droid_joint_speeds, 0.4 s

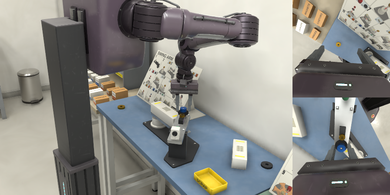R joints 82 25 -108 109 -72 -14 124, 364 -60 183, 0 0 -100, -76 65 0, 38. L joints 108 76 -123 97 -74 2 -47, 426 447 253, -1 0 -100, 40 -92 0, 110. Torso joints 921. Base. Camera -475 -977 772, 53 75 -40, 82 -58 -1

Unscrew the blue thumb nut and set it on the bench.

[-0.10, 0.02, 0.11, -0.02, -0.10, -0.06, 1.22, 0.65, 0.00, 0.00, 0.00, 0.00, 0.00, 0.00, 0.00, 0.00, 0.000, 0.000, 0.000, 0.000]
